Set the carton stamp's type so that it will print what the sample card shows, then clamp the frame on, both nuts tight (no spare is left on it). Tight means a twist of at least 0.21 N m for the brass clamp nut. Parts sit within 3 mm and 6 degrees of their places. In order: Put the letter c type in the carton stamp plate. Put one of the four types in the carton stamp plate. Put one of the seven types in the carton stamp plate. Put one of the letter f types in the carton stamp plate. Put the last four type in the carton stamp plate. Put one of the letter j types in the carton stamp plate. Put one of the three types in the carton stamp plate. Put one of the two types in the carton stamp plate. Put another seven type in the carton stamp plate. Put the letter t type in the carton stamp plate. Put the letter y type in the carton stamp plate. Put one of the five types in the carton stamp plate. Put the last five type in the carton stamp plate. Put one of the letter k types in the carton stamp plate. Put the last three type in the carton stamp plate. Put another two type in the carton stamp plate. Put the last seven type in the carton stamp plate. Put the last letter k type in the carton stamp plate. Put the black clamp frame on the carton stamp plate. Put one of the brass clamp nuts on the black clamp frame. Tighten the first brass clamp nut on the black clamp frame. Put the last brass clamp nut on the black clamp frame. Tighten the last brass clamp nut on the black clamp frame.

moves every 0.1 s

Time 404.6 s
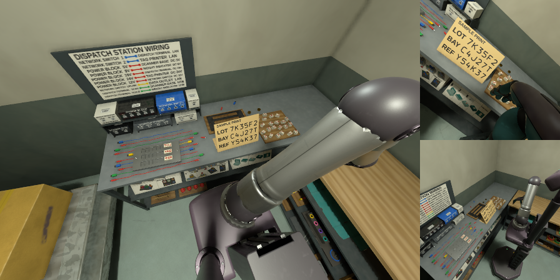C556 R614655326500600500469500595096t515488623i521606624m504606625r487607622l472604602e567539288

R499500500
B501497500
B503489500
R500500500 B507478500
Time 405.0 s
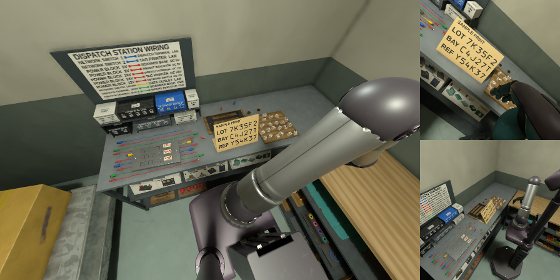C556 R614654327500600500469500595096t515488623i521606624m504606625r487607622l472604602e568539288

B510467500
B513458501
B516450501
B518443501
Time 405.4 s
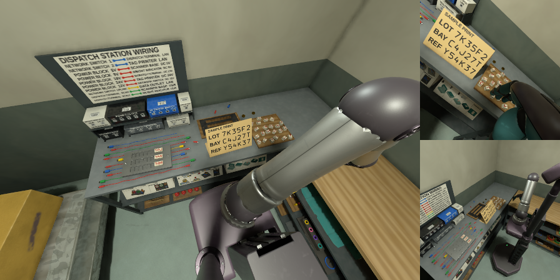C556 R614655327500600500469500595096t515488623i521606624m504606625r487607622l472604602e565539286

B520437500
B520434501
B521434501
B520435501
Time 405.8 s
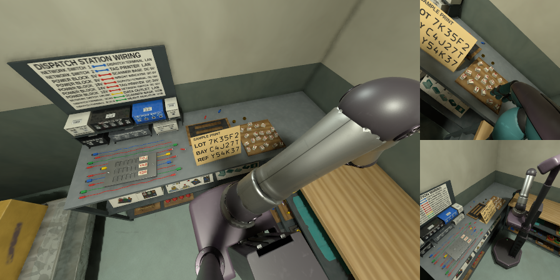C556 R613655326500600500469500595096t515488623i521606624m504606625r487607622l472604602e564539285

B520437500
B518442500
B516448501
B513456501
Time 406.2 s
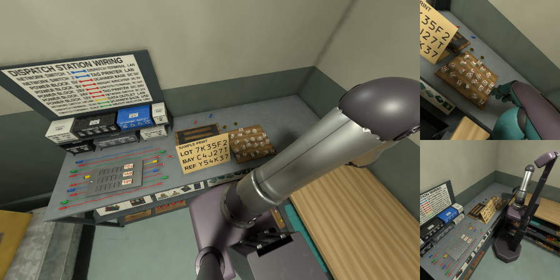C556 R613655326500600500469500595096t515488623i521606624m504606625r487607622l472604602e565539286

B511466500
B508476500
B504487500
hold
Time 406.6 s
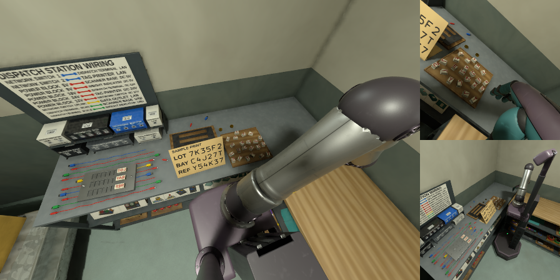C556 R613655326500600500469500595096t515488623i521606624m504606625r487607622l472604602e566539287

hold
hold
hold
hold
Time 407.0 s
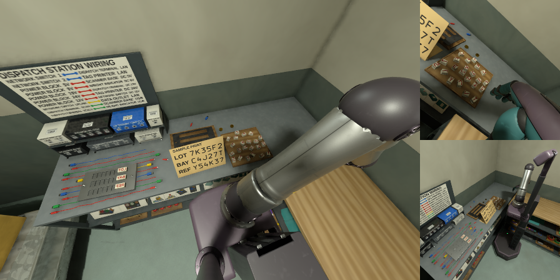C556 R614655327500600500469500595096t515488623i521606624m504606625r487607622l472604602e568539288

hold
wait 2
R499501500
R499506500e500506500
R499513500e500514500
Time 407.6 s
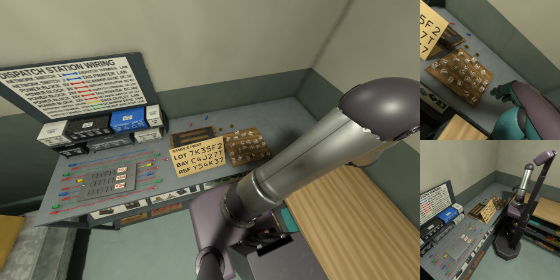C556 R614655327500600500469500595096t515488623i521606624m504606625r487607622l472604602e568539288

R499521499e500522500
R499529499e502528500
R499534499e504531501
R499534500e504531501
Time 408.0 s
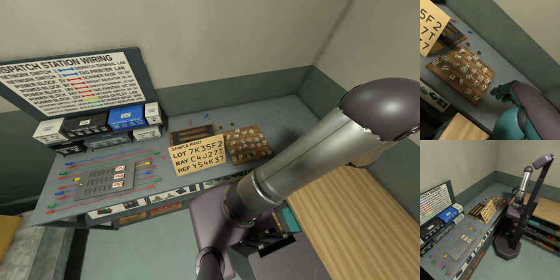C556 R614655326500600500469500595096t515488623i521606624m504606625r487607622l472604602e568540288

R500531500e502530501
R500528500e500529500
R500528499e499529500
R499528499e499529500
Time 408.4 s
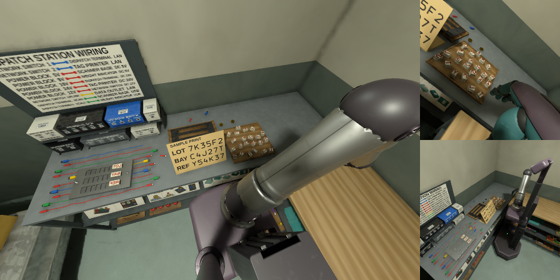C556 R614656327500600500469500595096t515488623i521606624m504606625r487607622l472604602e569540288

R499528499e499529500
R499529500e500529500
R499529500e500529500
R499529500e500529500
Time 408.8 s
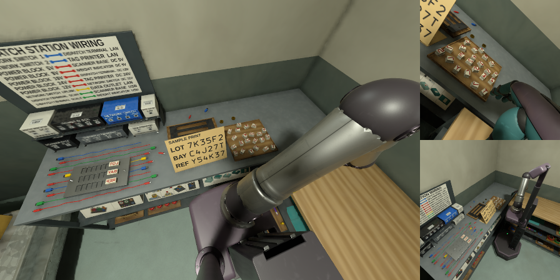C556 R614656326500600500469500595096t515488623i521606624m504606625r487607622l472604602e569540288

R499529500e500529500
R499526500e498528499
R499521500e496525498
Re496517499
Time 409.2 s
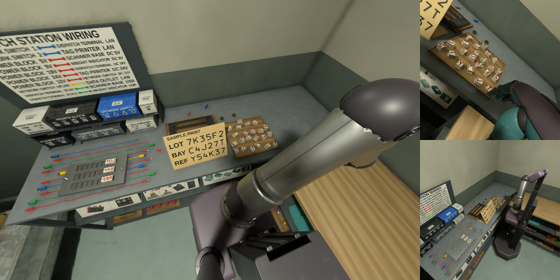C556 R613656327500600500469500595096t515488623i521606624m504606625r487607622l472604602e568539288

hold
hold
hold
hold
hold
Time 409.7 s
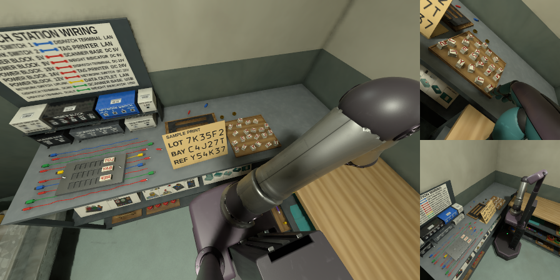C556 R614655327500600500469500595096t515488623i521606624m504606625r487607622l472604602e567539288

Ri498500500m500488501r500494501l500499500
Ri496500500m500457488r500467498l502482507
Ri495500500m502442464r502439474l505451500
Rm502458455r502446453l507438474
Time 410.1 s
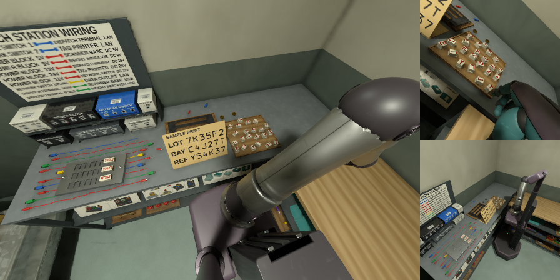C556 R614655327500600500469500595081t515488623i517606624m504562611r486568617l473581609e568539288

Ri498500500m502482467r504471452l505458454
Rr502494474l503487462
Rm500498493r500499492l501500483
Rm500499495r500500495l501500494
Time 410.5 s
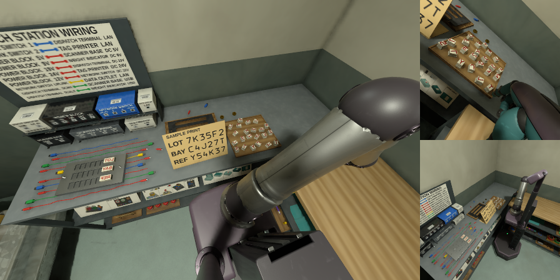C556 R614655327500600500469500595072t515488623i515605624m506544576r490540570l479539563e568539288

R498500501500498500500t500510501i500490501l500500496
R494501506500494499500t500512501i500489501
R485503514501487499500t500514501i500486501l500500499
R474506525501477498500t500512500i500487500
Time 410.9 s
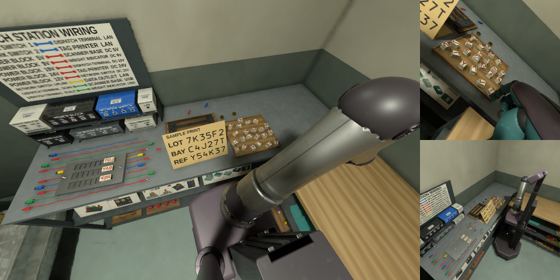C556 R611655329501600500462500593050t515502624i515591625m506543574r490540566l479539560e568539288

R463509534502468497500t500513500i500487500
R454511543502460497500t500512500i500488500
R449513547503456497500t500512500i500495500
R447513551504453497500t500503500i500495500
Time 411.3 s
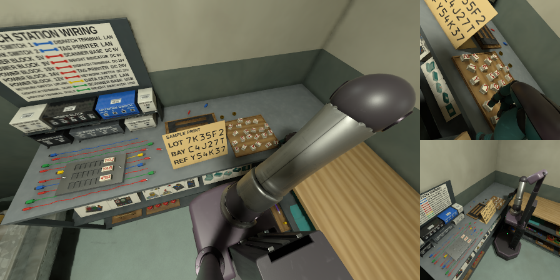C556 R599659342503600503428500570029t515517624i515578625m506543574r490540566l479539560e568541294

R446513552504452497500t500502500i500496500
R446513553505452498500t500502500
R446513553505452498500t500508499i500492499m500500499r500501499l500500499
R446514553505453499500t500502500i500499500m500501500r500501500l501500500
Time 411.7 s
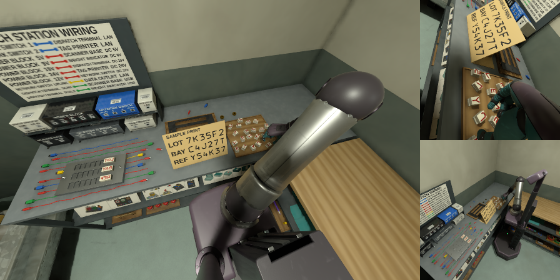C556 R585662356503600509405500532024t515519624i516573625m506543574r490540566l479539559e569546304

R446514552505453500500
R446513551505453500500m500500501
R446513550505452501500e488532549
R447512550505452501500
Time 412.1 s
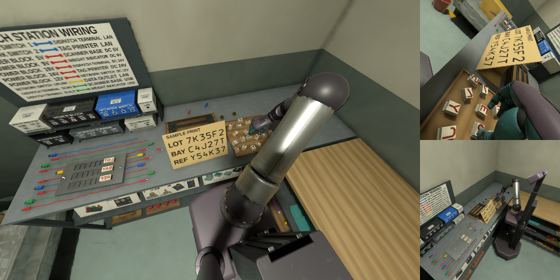C556 R566667375496599514403500476025t515519624i516574625m506543574r490540566l479539560e569554317

R447512550505452502500
R447512551504452502500
R448511551504453503500
R450508550503454503500
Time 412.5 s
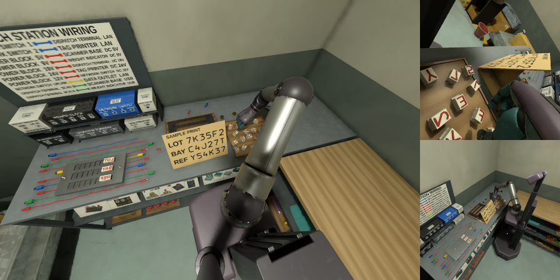C556 R552670389487598515423500436025t515519624i516574625m506543575r490540566l479539560e563566333

R455506545503458503500
R462506537502465503500
R472507526502475502500
R483507515501485501500
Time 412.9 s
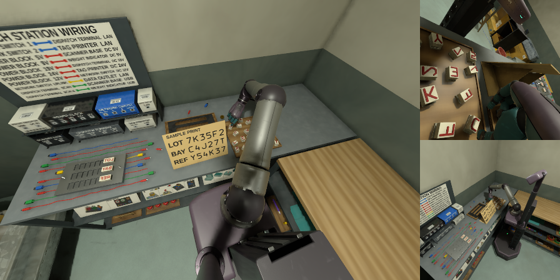C556 R540672401479597510454499411025t515519624i516574625m506543575r490540566l479539560e554581345

R491506507
hold
hold
hold
hold
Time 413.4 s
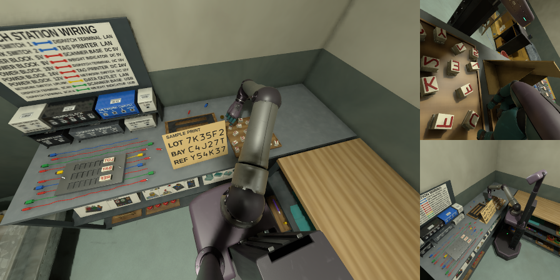C556 R538674403478597509460500408025t515519624i516574625m506543575r490540566l479539560e552584347

hold
hold
R500498498
hold
hold
R500499498
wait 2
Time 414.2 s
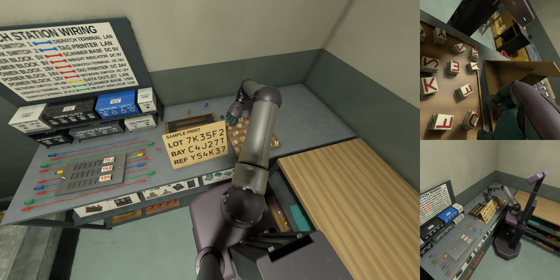C556 R538674403478597509460500408025t515519624i516574625m506543575r490540566l479539560e552584347

R501507499
R501514500
R501520500
R500521500
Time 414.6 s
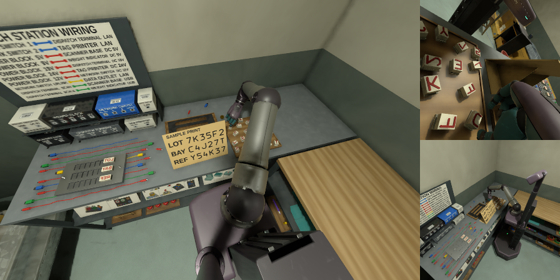C556 R538677403478597509460500408025t515519624i516574625m506543575r490540566l479539560e553586348

R500520499
R500516499
R500514499
R500511499
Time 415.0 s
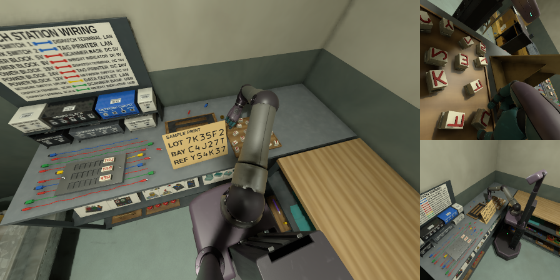C556 R538682403478597509460499408025t515519624i516574625m506543575r490540566l479539560e553590349

R500507499
hold
hold
hold
hold
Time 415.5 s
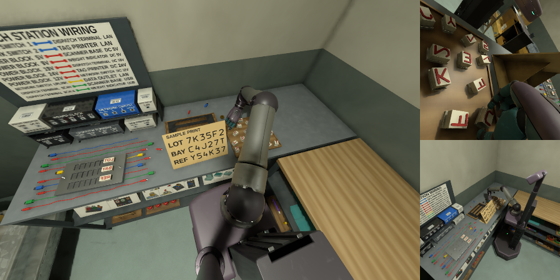C556 R538684403478597509460500408025t515519624i516574625m506543575r490540566l479539560e553591349

R500501499t500506500i499496500
hold
Rt500506500i500495500
Rt500505500i500495500
